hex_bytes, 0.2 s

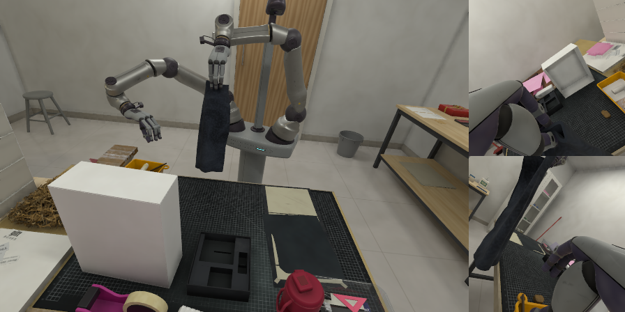R -324 483 938, 39 88 -28, 71 -48 -52, 59, tips 16 14 137, 26 89 138, 6 90 138, -15 91 134. L -65 239 955, -2 99 -12, 6 12 99, 0, tips 16 -39 137, 23 -54 138, 5 -54 138, -12 -52 134. Camera 654, 4 50 86, 100 -7 0

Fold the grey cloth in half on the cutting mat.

8008008008008008006EB8008008008008008008008008008008008007F8839942800800800FFF800800800800800800800800800800800800
